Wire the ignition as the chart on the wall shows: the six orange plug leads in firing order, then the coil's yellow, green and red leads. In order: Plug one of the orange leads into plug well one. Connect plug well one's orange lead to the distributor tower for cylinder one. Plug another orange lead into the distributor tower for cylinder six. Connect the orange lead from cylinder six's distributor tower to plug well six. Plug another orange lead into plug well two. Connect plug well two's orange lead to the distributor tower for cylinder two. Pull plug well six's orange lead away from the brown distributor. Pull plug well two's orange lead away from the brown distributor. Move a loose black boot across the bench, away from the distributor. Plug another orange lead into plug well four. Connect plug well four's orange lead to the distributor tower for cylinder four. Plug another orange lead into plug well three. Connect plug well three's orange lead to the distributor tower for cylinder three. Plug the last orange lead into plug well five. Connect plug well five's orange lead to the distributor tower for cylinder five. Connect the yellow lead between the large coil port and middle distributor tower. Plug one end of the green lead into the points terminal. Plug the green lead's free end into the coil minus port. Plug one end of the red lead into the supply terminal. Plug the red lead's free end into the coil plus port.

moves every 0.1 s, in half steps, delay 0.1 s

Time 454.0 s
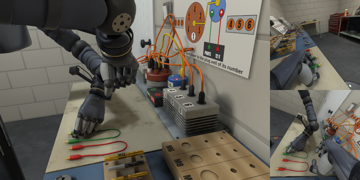C522 R478545351483598503514500599012t517528606i517566608m506544574r490540566l479539560e425483277 L444582364452586481486514598000t518465606i519444608m506456568r490460561l479460555e430533466

L498498502t500490495i502511493m500500497r500499497l500499498
L498492502t501488493i501513491m500500497l500499498e509490506
L502486500500498498500t501490495i500511493m500500497e514484509
L505480503503496497500m500499498r499499499l500499499
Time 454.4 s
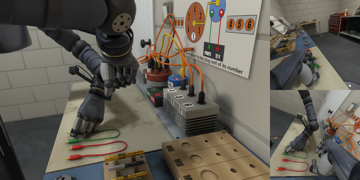C522 R478545351483598503514500599012t517528606i517566608m506544574r490540566l479539560e425483277 L444581364453586481486514598000t518465606i519444608m506456564r490459557l479459552e431531468

L509476508508490493500l500499499
L512472511513484488500r500499499
L517470516516480483500
L521470519519476477500t501488493i502513492r500498499
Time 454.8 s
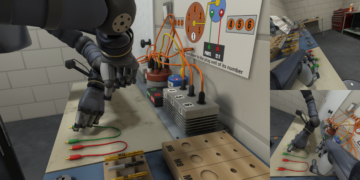C522 R478545351483598503514500599012t517528606i517566608m506544574r490540566l479539560e425483277 L447575366460590483478508597000t518465606i519444608m506455563r490458556l478458551e436526473

L524474521520476474500t501486492i502515490
L528476524521476470500t502483490i504517488
L531480527522476464500t502481488i504519486
L533484527521478459500t503479486i505521484
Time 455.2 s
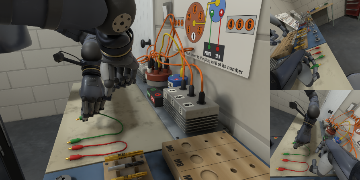C522 R478545351483598503514500599012t517528606i517566608m506544574r490540566l479539560e425483277 L453570372483598492461501592000t518465606i518444608m506455563r490457556l478458551e440519477

L536486530523478458500t503478486
L540486535525480458500
L545486536526484456500
L551484539528486457500
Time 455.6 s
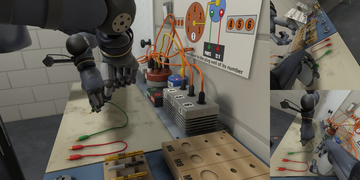C522 R478545351483598503514500599012t517528606i517566608m506544574r490540566l479539560e425483277 L463567379514599509447500585000t518465606i518444608m506455563r490457556l478458551e441517476

L554482544530490457500
L561478550530494457500
L566478553530496457500t502480487i505520485
L568480555532498458500t502482488i504518486e517464506
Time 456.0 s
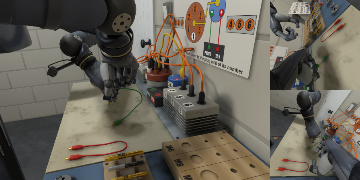C522 R478545351483598503514500599012t517528606i517566608m506544574r490540566l479539560e425483277 L477562390543585530442501581000t518465606i518444608m506455563r490457556l478458551e444512476

L568480557531498460500t501486492i503515490m500499499r500500499l500499499e515464505
L569480558528498463500t500491494i502511493e512468511
L571484558525498469500
L573488561520498474500
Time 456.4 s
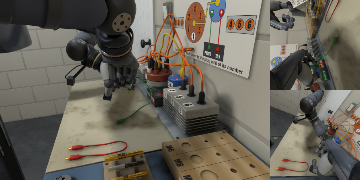C522 R478545350483598503514500599012t517528606i517566608m506544574r490540566l479539560e425483277 L493557403564561547441500581001t518465606i521444609m506454562r490457555l478457550e447505478

L572494556514500481500
L565506551509500486500e499486522
L549518539506500491500t502490495m500500501r500500501l500501501
L531528525
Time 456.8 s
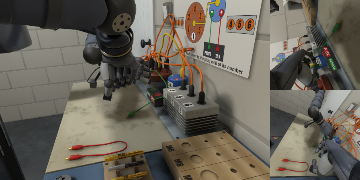C522 R478545351483598503514500599012t517528606i517566608m506544574r490540566l479539560e425483277 L508556415571547553440500580001t518465606i522444609m506454562r490457555l478457550e447502482

L516528514
L505514505
hold
hold
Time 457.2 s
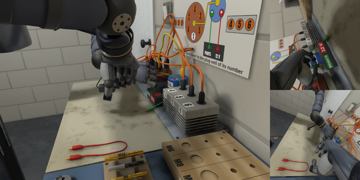C522 R478545351483598503514500599012t517528606i517566608m506544574r490540566l479539560e425483277 L511561418571546553440500580001t518465606i522445609m506454563r490457556l478458551e446504483

hold
L500502500500500492500
L502502498499500484500
L502504498498500479500
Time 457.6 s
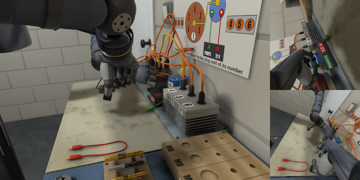C522 R478545351483598503514500599012t517528606i517566608m506544574r490540566l479539560e425483277 L511561417574542553440504580001t518465606i522445609m506454563r490457556l478458551e446506482

L502502498498500481500t503489494l501500500
L500502500499500487500
hold
hold
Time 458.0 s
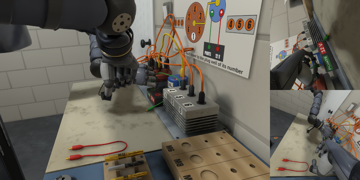C522 R478545351483598503514500599012t517528606i517566608m506544574r490540566l479539560e425483277 L512561417577535553441510580001t519465606i522444609m506454563r490457556l478458551e445509481

hold
L500502502
L501504504
L503504505
L502504502
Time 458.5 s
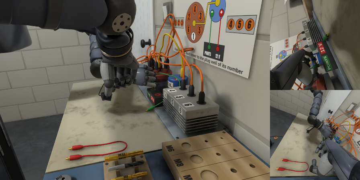C522 R478545351483598503514500599012t517528606i517566608m506544574r490540566l479539560e425483277 L512562418577535553441510580001t519465606i522444609m506454563r490457556l478458551e444509482

L500506500
L498508498
L497506497
L494504499t504489494i499511492
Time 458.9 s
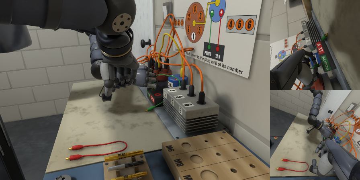C522 R478545351483598503514500599012t517528606i517566608m506544574r490540566l479539560e425483277 L512563418577535553441510580001t519465606i522445608m506454563r490457556l478458551e444510481

L492506498t504487493i500513491
L494508499t504484492i501515490
Lt504482490e503496497
L500506498500500502500t503480488i504517488
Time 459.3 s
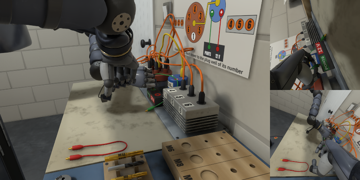C522 R477545351483598503514500599012t517528606i517566608m506544574r490540566l479539560e425483277 L511563418577535553441510580001t520465606i519445608m506454563r490457556l478458551e444510481

L500506498500500510500t503478486i504519486
L500504498500502518500t503477485i505520485
L500504498500502520500
L500504498500500520500
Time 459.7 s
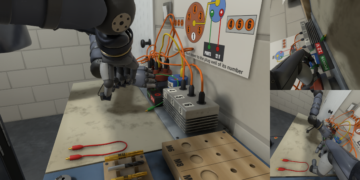C522 R477545351483598503514500599012t517528606i517566608m506544574r490540566l479539560e425483277 L511564418575540553441506580000t520465606i519445608m506454563r490457556l478458551e445508482

L498504500501500515500
hold
hold
hold
